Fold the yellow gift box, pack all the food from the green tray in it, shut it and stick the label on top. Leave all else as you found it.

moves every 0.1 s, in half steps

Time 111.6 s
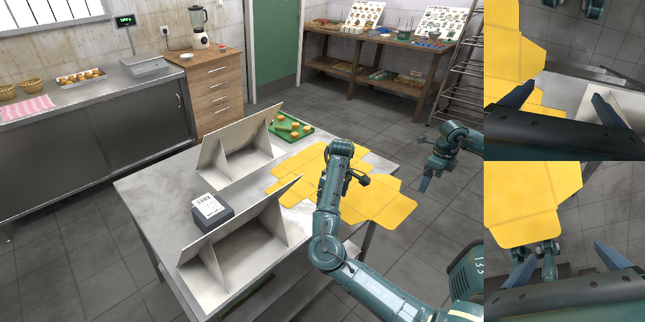C536 R656677440500600499579500561110e724654432 L562672418500600500421500438110e540648353

hold
hold
B499498501
B499495502
B499493503
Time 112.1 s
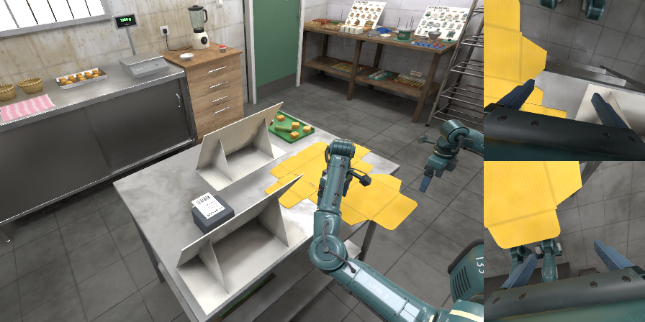C536 R657676440500600499579500561110e725654432 L562672418500600500421500438110e541648353

B498491504
B497489506
B497487507
B496485507
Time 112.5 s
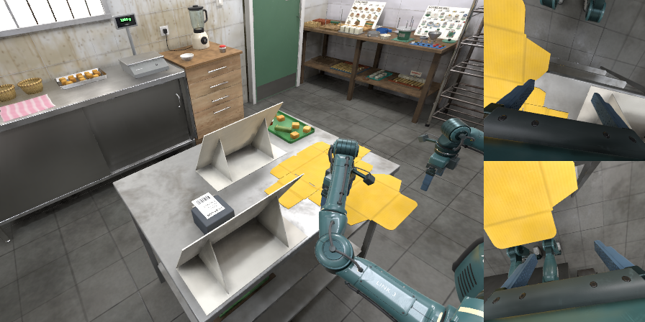C536 R660676443500600499578500563110e727654436 L565672419500600500423500437110e545648353

B496483508
B495481509
B495479511
B495477511
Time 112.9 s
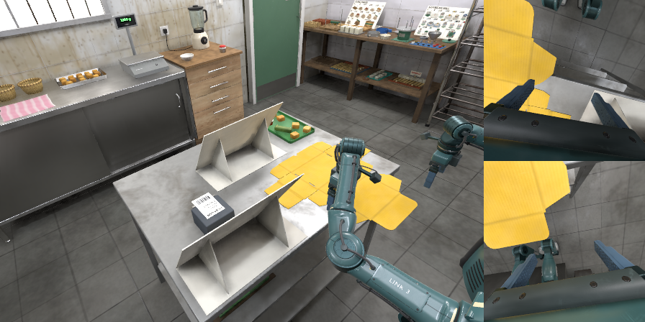C536 R664676447500600499576500565110e731654441 L570672420500600500424500434110e551648354

B495475512
B494473513
B493472514
B493470514
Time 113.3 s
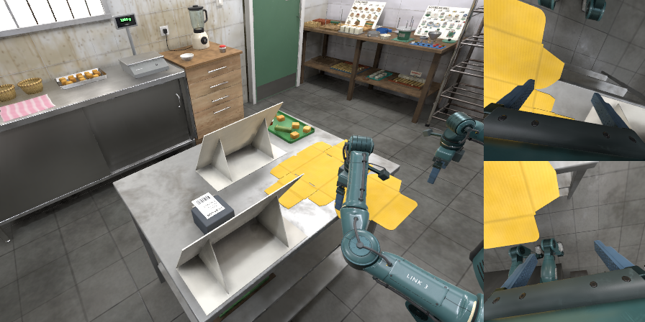C536 R670676453500600499573500568110e737654449 L578672422500600500427500432110e561648356

B493469515
B492467516
B492466517
B492465517
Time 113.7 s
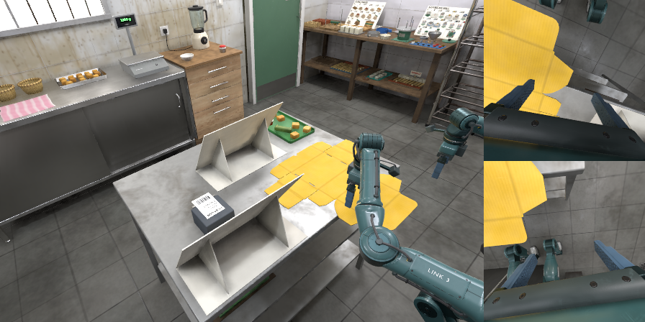C536 R677676460500600499570500571110e744654460 L586672425500600500430500428110e572648358

B492464518
B492463518
B491462519
B491461519
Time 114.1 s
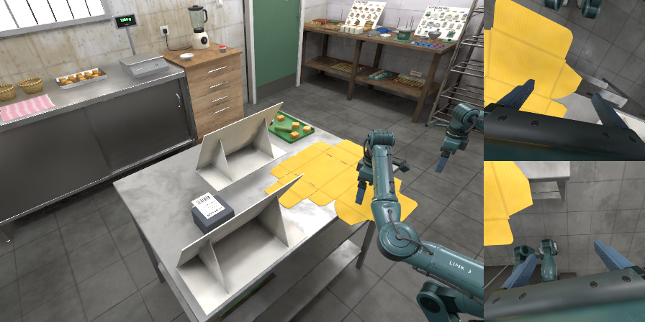C536 R684677469500600499566500575110e751654472 L595672428500600500435500424110e585648361

B491460519
B491460519
B491459520
B491459520
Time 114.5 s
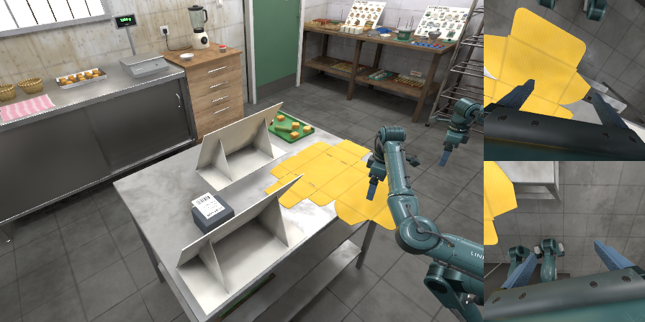C536 R691676478500600500561500579110e758654486 L605672433500600500439500421110e599648365

B491459520
B490459520
B490459520
B491459520
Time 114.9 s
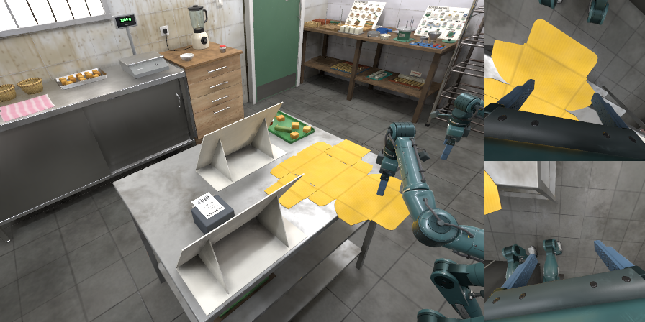C536 R698676489500600500557500582110e764654500 L615672438500600500444500417110e613648370

B491459520
B491459520
B491460519
B491461519
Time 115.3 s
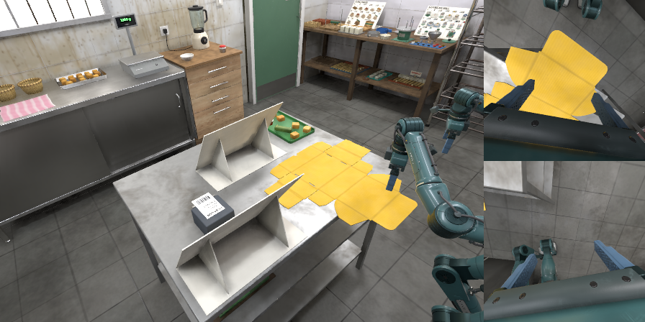C536 R704677499500600500552500586110e770654515 L624672444500600500449500414110e626648376

B491462519
B491462519
B492463518
B492464517
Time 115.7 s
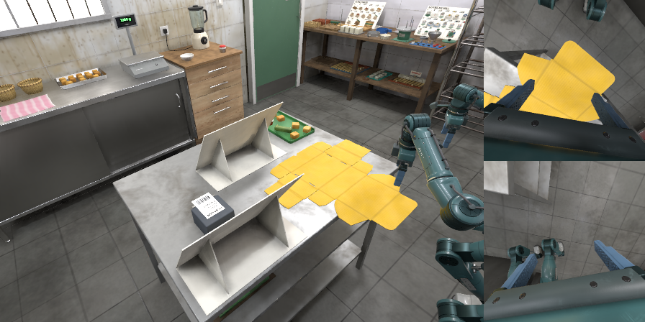C536 R709677510500600500547500588110e774654528 L632672450500600500454500411110e638648382

B492466516
B492467516
B493468516
B493470515
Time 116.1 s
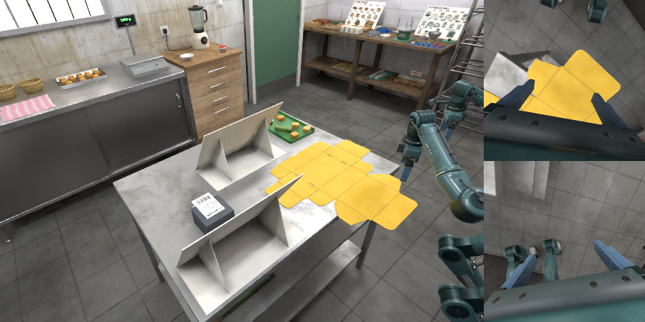C536 R713677519501600500543500591110e777654541 L639672455500600500458500409110e648648388

B493472514
B494473513
B494474512
B494476511
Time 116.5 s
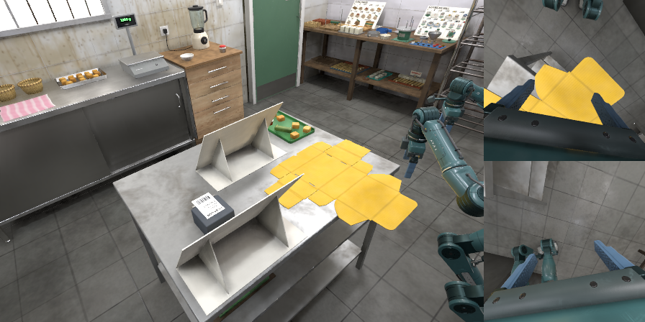C536 R716677526501600500539500592110e779654551 L645672460500600499462500408110e657648393

B495478511
B496480510
B496482509
B496485508
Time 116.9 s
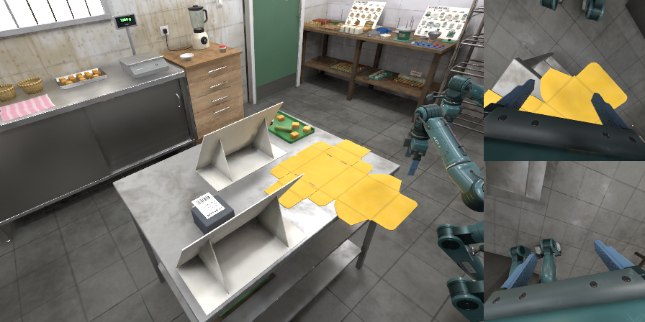C536 R718677532501600500536500593110e780654559 L648672464500600499464500407110e663648397

B496487507
B497488505
B498490504
B499493504
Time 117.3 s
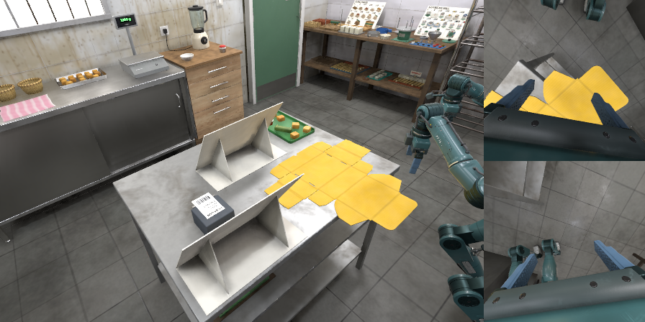C536 R719677535501600500535500594110e781654563 L651672466500600499466500406110e666648399

B499495503
hold
hold
hold
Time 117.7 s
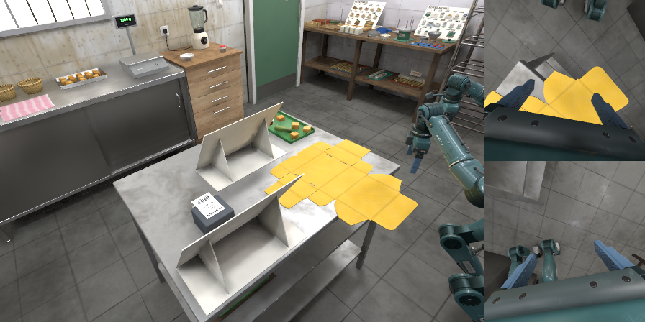C536 R719677535501600500535500594110e781654564 L651672466500600500466500406110e667648400

hold
R500492500e500492500 L500492500e500492500
R500478500e500478500 L500478500e500478500
R500462500e500462500 L500460500e500462500
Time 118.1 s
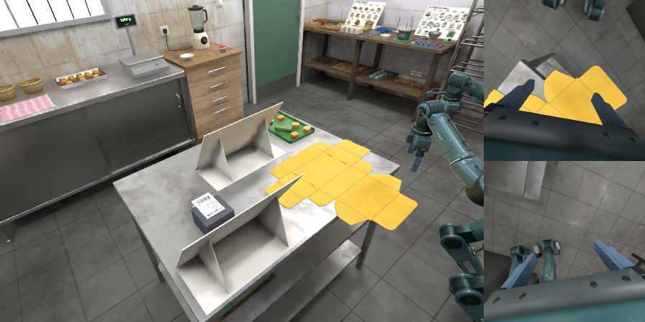C536 R719673535501600500535500594110e781652564 L651669466500600500466500406110e667646400

R500452500e498454499 L500450500e499452502
R500448500e498452499 L500448500e499450502
R500452500e500454500 L500454500e500454500
R500464500e504458501 L500466500e498462499
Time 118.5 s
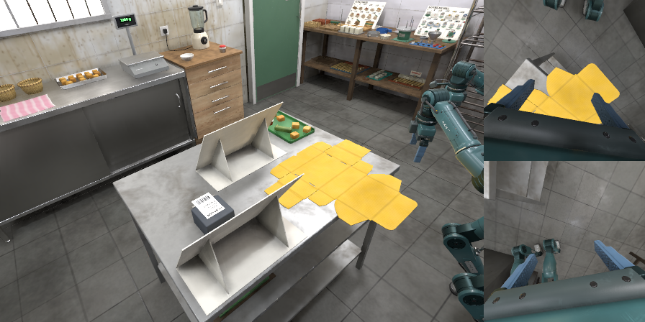C536 R719663535501600500535500594110e780642564 L651658466500600500466500406110e667635400

R500484500 L500484500e499480498
R500496500e500494500 L500496500e498494499
hold
hold
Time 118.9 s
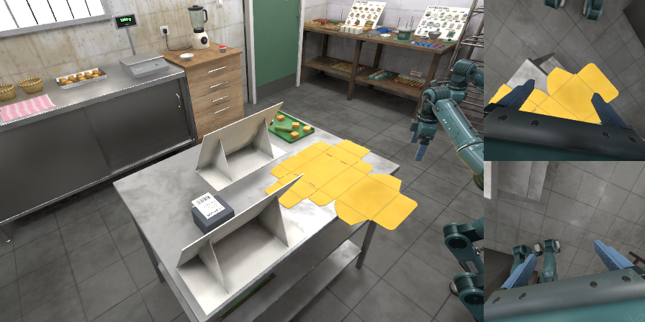C536 R719662535501600500535500594110e781639564 L651657466500600499466500406110e667633400

hold
hold
L501500502
L502502507502504501500
L503506511504508499500
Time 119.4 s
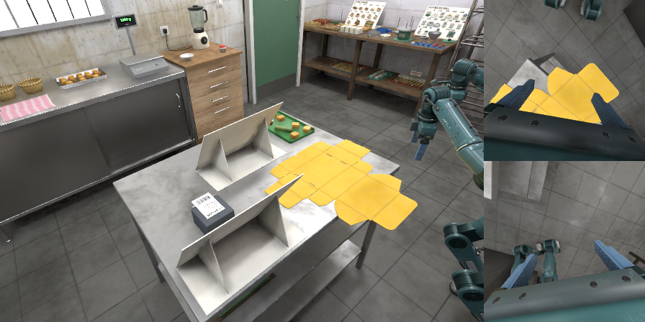C536 R719661535501600500535500594110e781639564 L651657467500600500465500406110e667633400

L507510519509514498500
L511514528511518499500e499504502
L513516537515522498500
L516516542517526498500e500504500
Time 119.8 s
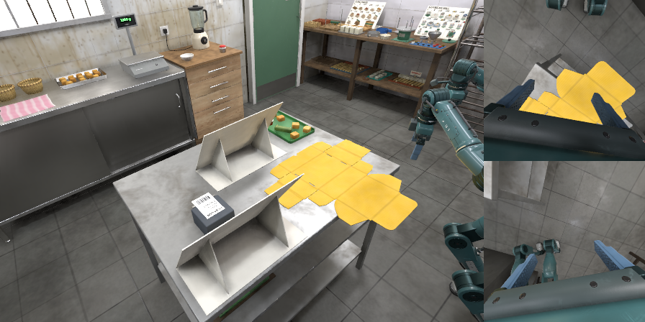C536 R719661535500600500535500594110e781638564 L653660472502600508454508412110e667634401

L520520547521530499500e499506502
L524520554523534500500e501504498
L531522560527538499500e501508498
L536520564531540500500e501514504
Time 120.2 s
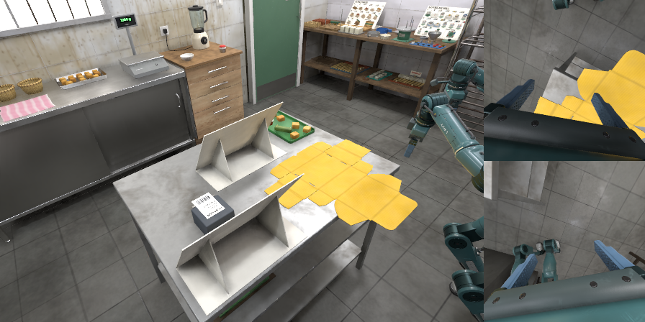C536 R719661535501600500535500594110e781638564 L658664484506597524433522429110e667635401

L540520567533542501500e501514502
L545518570537544502500e501514502
L549514571540544505500e501516502
L555510571544544506500e502520501
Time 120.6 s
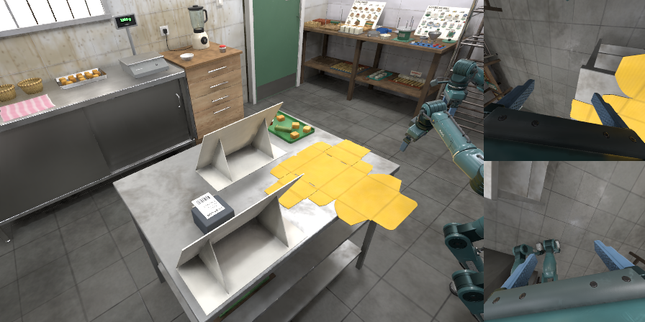C536 R719661535501600500535500594110e781638564 L668668499516588545415535461110e668639402

L558506570548542507500e501518502
L558502568549540509500e502518501
L559498566553538512500e502518499
L558494561556534513500e502518501
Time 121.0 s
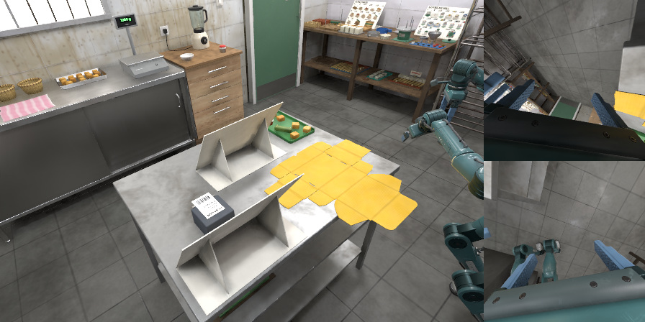C536 R719661535501600500535500594110e781638564 L680669514527569567406535502110e668642403

L555488557558528516500e503522503
L550486551557522518500e504522501
L546484546557514518500e504520501
L537482539557508520500e505524504
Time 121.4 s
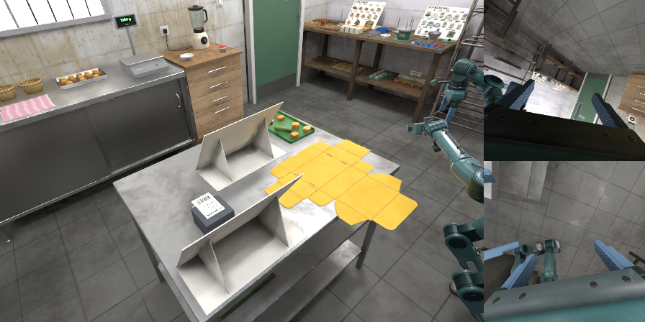C536 R719661535501600500535500594110e781638564 L691666525533541585406515529110e669646403

L526482532556500524500e505522504
L516484525553492525500e504520499
L505484518549484526500
L495486511545478527500e506522502
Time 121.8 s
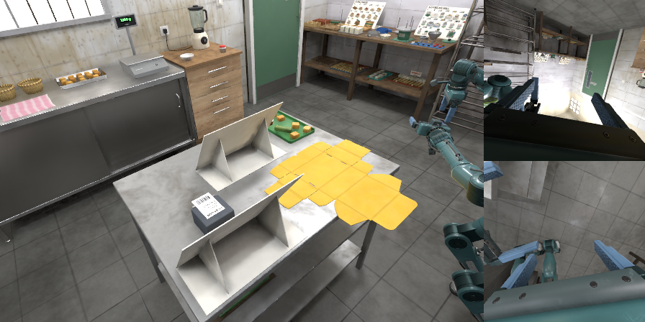C536 R719661535501600500535500594110e781638564 L695663531524511596404486526110e670650404

L486482505542472528500e506524500
L474482497536462528500e507522504
L464476488530456527500e504516499
L456478480524452527500e504514499
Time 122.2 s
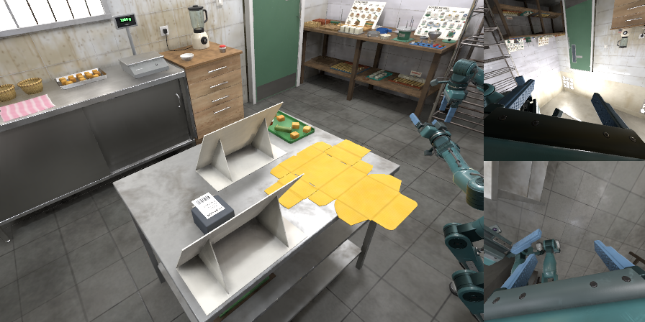C536 R719661535501600500535500594110e781638564 L690659530499487599407463494110e671655404

L449482474518450526500e504514499
L447490467510446524500e504514499
L445500460500444523500
L448508455494444521500
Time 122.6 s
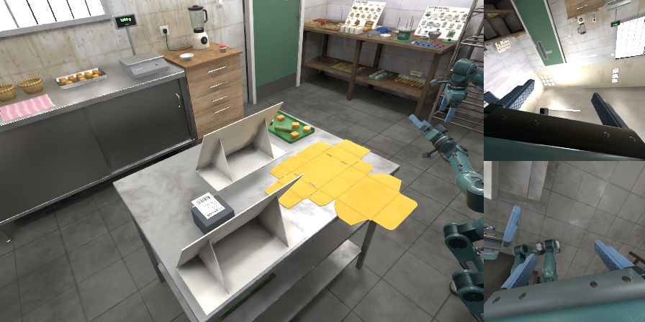C536 R719661535501600500535500594110e781638564 L679657523466476591425449458110e672657404

L450516449486446519500
L455522446481448516500
L460526443477450515500
L468530443473454513500
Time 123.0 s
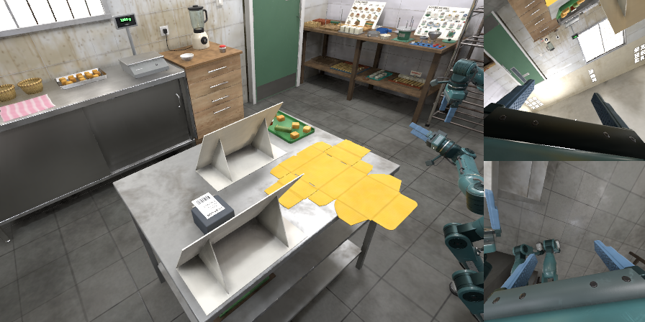C536 R719661535501600500535500594110e781638564 L670661512436481575452434442110e673659404

L472532443472458511500
L476530444471460509500
L482530445469464506500
L487526451471470507500
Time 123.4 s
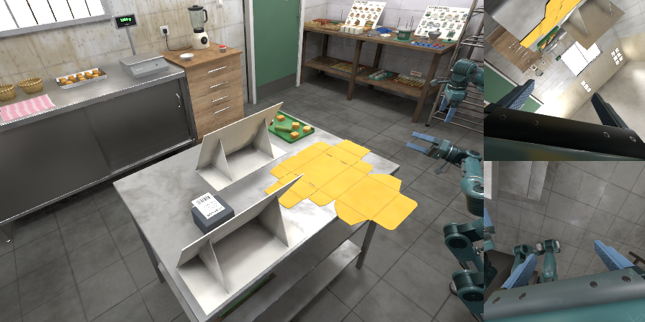C536 R719661535501600500535500594110e781638564 L665668499418490557474419448110e674661404

L490524454474474505500
L493520459474476503500
L495518464477480502500
L498514470481484501500
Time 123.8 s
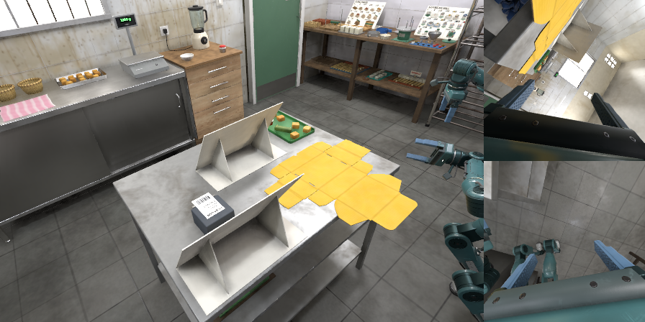C536 R719661535501600500535500594110e781638564 L663672490410497543485409461110e674662404

L499512475485486500500
L500508484489490501500
L500506492
L499502496498498499500
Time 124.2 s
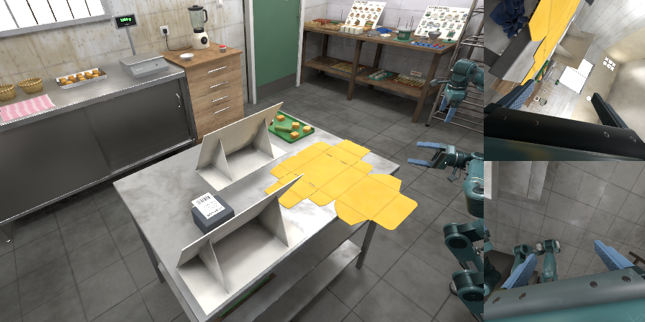C536 R719661535501600500535500594110e781638564 L663674486407500537488406468110e674663404

hold
hold
L494528498489490503460e515528506
L489558495478480504460e532556513
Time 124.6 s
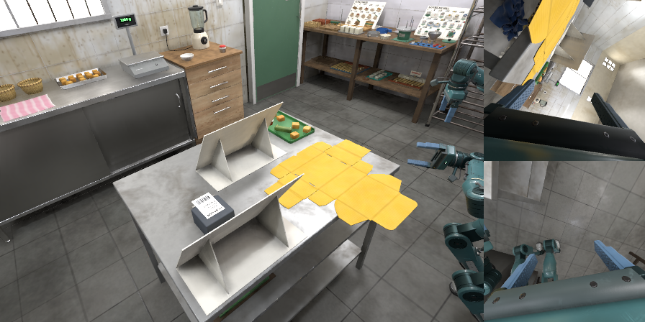C536 R719661535501600500535500594110e781638564 L662676486406500533489405471106e675665404

L487572494474476505460e544568514
L486568492476476506460e546564513
L484564489476478506460e547558511
L482558489478480506460e541544511
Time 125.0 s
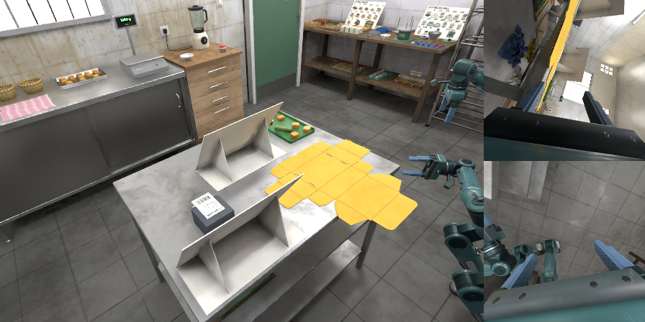C536 R719661535501600500535500594110e781638564 L659691484401501516497401488070e685679407

L478550488480482505500
L473538484485486502500
L466524480491492502500
L462510479
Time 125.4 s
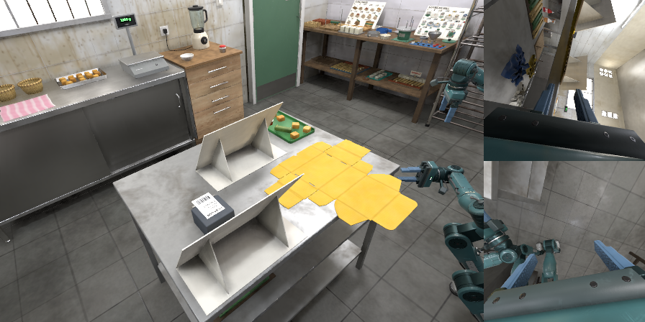C536 R719661535501600500535500594110e781638564 L653700481400499506500400499039e688682408

L460502481
L464498482
L477498487
L491500495
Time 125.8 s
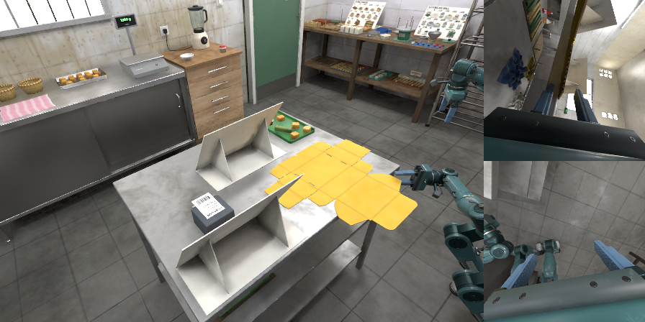C536 R719661535501600500535500594110e781638564 L646700477400499506501400499039e685681403

hold
L500500500498500499461
hold
hold
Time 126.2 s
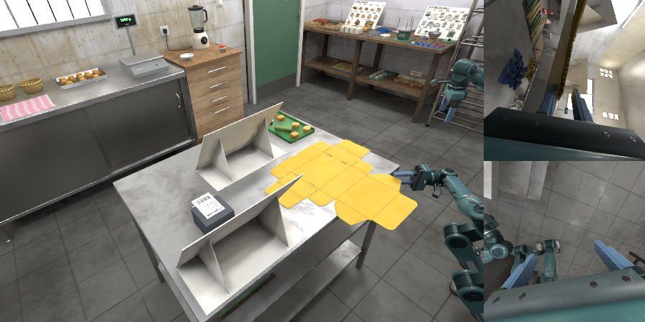C536 R719661535501600500535500594110e781638564 L646700477400500506500400500025e685681403

hold
hold
hold
hold
